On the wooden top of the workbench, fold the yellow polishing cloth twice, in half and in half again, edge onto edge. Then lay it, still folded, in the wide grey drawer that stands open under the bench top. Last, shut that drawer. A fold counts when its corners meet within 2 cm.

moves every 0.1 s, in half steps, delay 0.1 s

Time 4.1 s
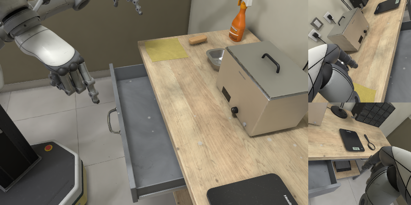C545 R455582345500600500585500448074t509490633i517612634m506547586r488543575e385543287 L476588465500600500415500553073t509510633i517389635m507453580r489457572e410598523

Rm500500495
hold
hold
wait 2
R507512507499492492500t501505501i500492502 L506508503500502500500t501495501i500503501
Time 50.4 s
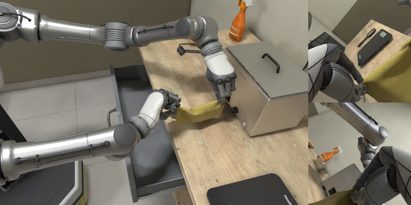C545 R518622369577551539515427566000t516536634i519549634m507549568r489547560e402585302 L555624377525593474478532592000t518456632i518441633m507452568r489454560e464610450

R490502519471490487500t502520493 L490512535477500494500t504467482
R490504517471492487500t502520493 L490514539477500494500t504467482
R490504519473490487500t502521493i503483492 L488514539480500496500t504467482
R487508525473490489500t502520493i503484492e510476539 L488516539484500496500t504467482
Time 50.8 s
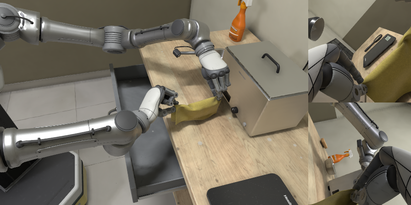C545 R518623373579551535503440580000t516536634i519549634m507549568r489547560e403581306 L554626384530587460480547586000t518456632i518441633m507452568r489454560e459619459

R487510533477490490500t502520493 L488518539484500496500t504467482
R484514543481490492500t502520493i503484492 L488518539486500499500t504467482
R483518547484492494500t502520493 L488520537488502499500t504467482
R483520549488494497500t502520493 L488520535490502497500t504467482
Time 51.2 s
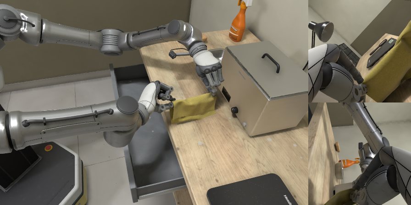C545 R515626380580550532492455589000t516536634i519549634m507549568r489547560e405576312 L552630392532581450481557580000t518456632i518441633m507452568r489454560e454626466

R485522549490494497500t502520493 L489524533492500497500t504467482
R485526547t502520493 L489526533492500499500t504467482
R485530545t502520493 L489526533492500499500t504467482
R486532543t502520493 L489526529494500499500t504467482
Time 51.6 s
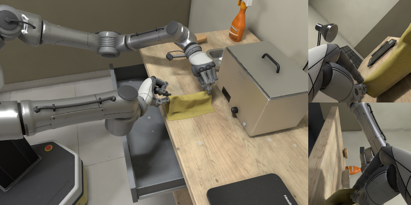C545 R513631391580550532488462592000t516536634i519549634m507549568r489547560e406578318 L550636400533576444482563576000t518456632i518441633m507452568r489454560e449631470

R486534539502502500500t502520493 L491528529494500499500t504467482
R486532535504504500500t502520493 L491526525t504467482
R489528529504502500500t502520493 L492522521496500498500t504467482
R490518519504502500500t502520493 L493512511t504467482
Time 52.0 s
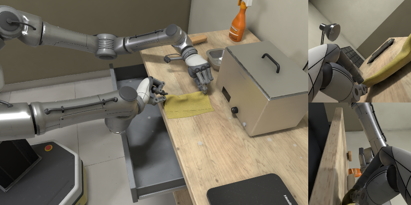C545 R511639399581550531489461591000t516536634i519549634m507549568r489547560e407585322 L548642406534574441483566573000t518456632i518441633m507452568r489454560e445635473

Rt502520493 Lt504467482
Rt502520493 Lt504467482
R496498498t502520493 Lt504467482
Rt502520493 Lt504467482
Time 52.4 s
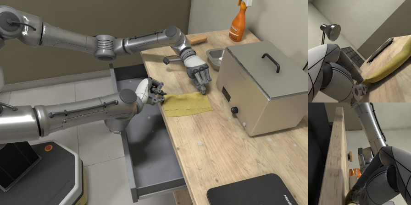C545 R510642402581550531490459591000t516536634i519549634m507549568r489547560e407588323 L548644408534573440483567572000t518456632i518441633m507452568r489454560e444637473

Rt501516495i502489495m500499502r500499501 Lt503473487i505526487m500500501r500500501
Rt500507498i499504500m500498506r500498505 Lt500491496i501509496m500501505r500501505
Rt499497499i497519502m500499508r500497510 Lt498510501i499491501m500501510r500502508
Rt499494500i497520501m500500507 Lt497515502i498486502m500501506r500500507
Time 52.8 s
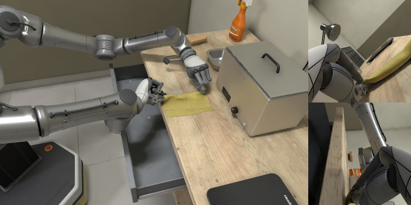C545 R510642402581550531490459591000t516536634i520550634m507548570r489546562e407588323 L548644408534573440483567572000t517457632i518441634m507452570r489454562e444637473

Rt499492501i498517501m500500507r500499505 Lt497516502i498484503r500501506
Ri499507500m500499504 Li499493501m499500502
Rt500499500m500500502 Lt498512502
Ri500499500 Lt498512502m500500502
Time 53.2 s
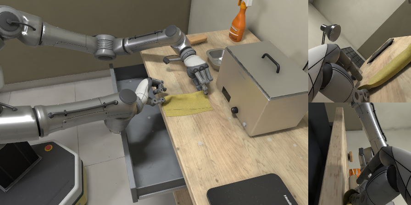C545 R510642402581550531490459591013t515530634i516571635m507547580r489543571e407588323 L548643407534572440483567572009t516465633i516426636m507453577r489456571e445637473

Lt498513502m500500502
L498502502t498513502m500500502
R488498497 L495496512506500503500t498514502
R477496492 L491486525512500505500t497515502i500501500
R462494482500498500500 L489474525515496508500
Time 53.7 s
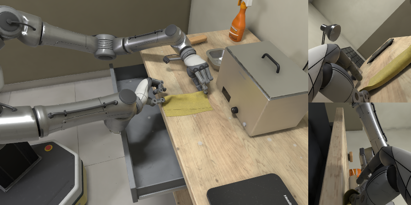C545 R509642402581550531490459591012t515531634i517570635m507547580r489543571e407588322 L548643408534574441483566573012t515469633i516427635m507453580r489456571e445636474

R450494477500498500500 L488466519515488510500
R447492466504502502500 L489466507511480511500t500498500
R450488459507506507500 L490474499507472515500t501492500e491482533
R457484451513510511500 L491476491505470515500t502491499
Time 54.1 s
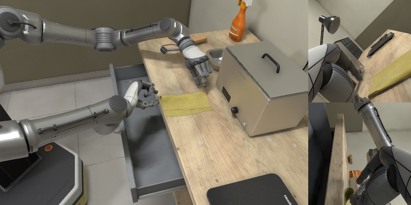C545 R500641397581550531491459591012t515531634i517570635m507547580r489543571e404587307 L546637413532582452472557577024t513480635i516427635m507453580r489456571e443631481

R461480446517514514500 L489478489505468515500
R466480438517514514500 L490478483505468515500
R467480434517514514500 L488480479505468515500t500499500
R472484437517514514500 L488484479505468515500
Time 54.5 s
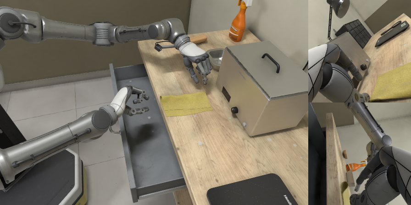C545 R493638387579554529502450587012t515531634i517570635m507547580r489543571e397591290 L545634412532586462450550571015t515472634i516427635m507453580r489456571e442627486

R480488444515514514500 L488488479505468515500
R484490442515516514500 L488492481505468515500
R484492438517516512500 L488496483505468515500
R485492432517516512500 L488498479505468515500
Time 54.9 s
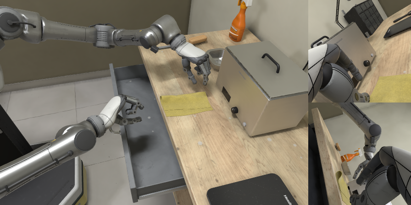C545 R488635371576560526520441578012t515531634i517570635m507547580r489543571e389595277 L542631407529592473427539556015t515471634i516427635m507453580r489456571e444629483

R485490432517514514500 L488498477505470515500
R485490432517514514500 L486500476505470515500
R485492432517516514500 L486502478505468515500
R485492432517516514500e465502466 L486502478507468515500
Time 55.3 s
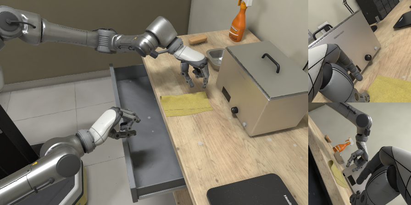C545 R485634356572564526535434567012t515531634i517570635m507547580r489543571e380599267 L540632403524595482412529537015t515471634i516427635m507453580r489456571e447631475

R485492432517516514500e463494466 L486502476507468515500
R485490432517516512500 L486502476506468517500
R485490432515516514500 L486504476506470517500
R485492432515516514500 L486504476506470517500
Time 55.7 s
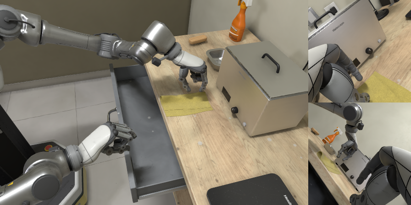C545 R482632341568568526549431553012t515531634i517570635m507547580r489543571e371600259 L537633399516598491403517515015t515471634i516427635m507453580r489456571e452631465

R487492432515516514500 L486502478504468517500
R486492436515514512500 L486502478505470515500
R488490444515512512500 L486502478507472515500
R489494455511510509500 L490502481505476513500
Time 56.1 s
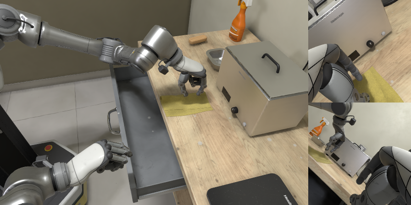C545 R479631326564572526562431539012t515531634i517570635m507547580r489543571e363597253 L535634394506600496401506492015t515471634i516427635m507453580r489456571e456629453

R492494463507510507500 L491500487505480511500
R494496479506506505500 L493500493503488506500
L496498498
R496498502
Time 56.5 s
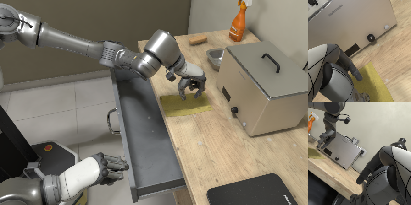C545 R478630318561574527568433529012t515531634i517570635m507547580r489543571e359595250 L533635391499600499403498477015t515471634i516427635m507453580r489456571e458628445

hold
Lt500501500i500499500
L496498504t499504500i500496500
L491500511t499508500i500492500
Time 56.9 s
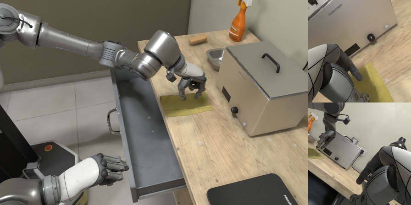C545 R478630318561574527568433529012t515531634i517570635m507547580r489543571e359595250 L533635391498600499403498477015t515471634i516427635m507453580r489456571e458628445

L490500517500498498500t499510500i500490500
L490500519500496498500t498511500i499489500
L490500519t498511500i499490500
L490502517500498500500t498511500i500490500
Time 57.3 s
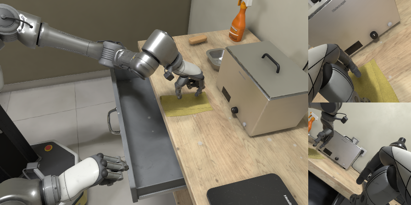C545 R478630318561574527568433529012t515531634i517570635m507547580r489543571e359595250 L532635394500600499403499475032t513482634i516416636m507453580r489456571e457629448

L488502517502498500500t498511500i500490500
L488502517502496498500t498510500i500489500
L490500517t498510500i500489500
L490502517500498500500t498510500i500489500
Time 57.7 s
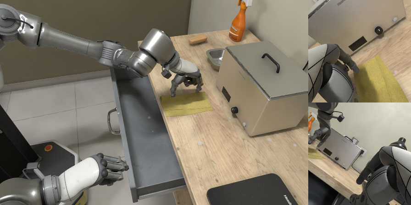C545 R478630318561574527568433529012t515531634i517570635m507547580r489543571e359595250 L530636398500600500404500473053t511496634i516402636m507453580r489456571e456631451

L490502517500498500500t499509499i501491499
L490500517500498498500
L490500517500496498500i500499500
L490502519
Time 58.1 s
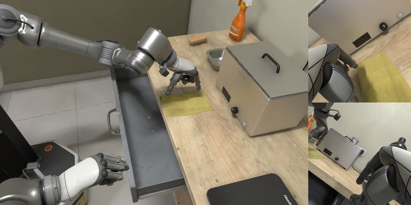C545 R478630318561574527568433529012t515531634i517570635m507547580r489543571e359595250 L528637402501600500404501472070t509508634i517389635m507453580r489456571e454632454

L490500517502498500500
L490500515502498500500
L493500511500498498500
hold
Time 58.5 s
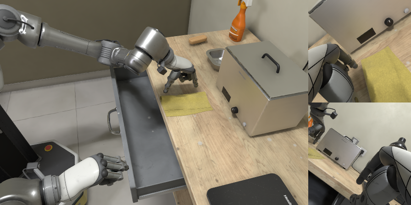C545 R478630318561574527568433529012t515531634i517570635m507547580r489543571e359595250 L527638406501600501405501470071t509509633i516389635m507453580r489456571e453633457

hold
L496510498500506502500
L496524498500512504500
L498526500500510504500e495504512
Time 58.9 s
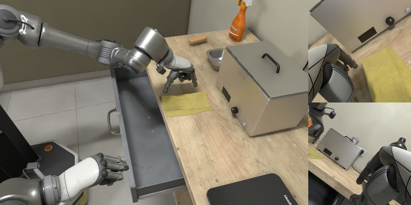C545 R478630318561574527568433529012t515531634i517570635m507547580r489543571e359595250 L526639407502600500404502471071t509509633i516389635m507453580r489456571e452634458

L498520498
L499512492
L499508486
L502504482
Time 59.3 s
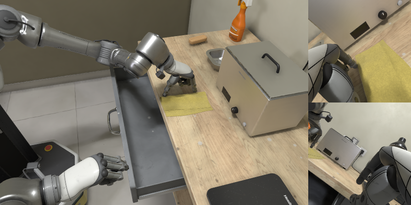C545 R478630318561574527568433529012t515531634i517570635m507547580r489543571e359595250 L526644406500600500403500476071t509509633i516389635m507453580r489456571e451635459

L502500478
L502496476
L502494478
L502488480
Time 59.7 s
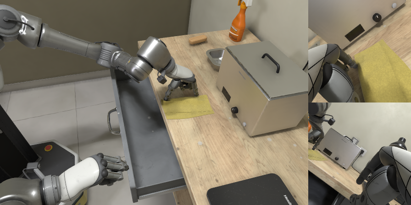C545 R478630318561574527568433529012t515531634i517570635m507547580r489543571e359595250 L528645401500600500403500475071t509509633i516389635m507453580r489456571e452635456

L500480480
L500468482
L502460484
L499472492
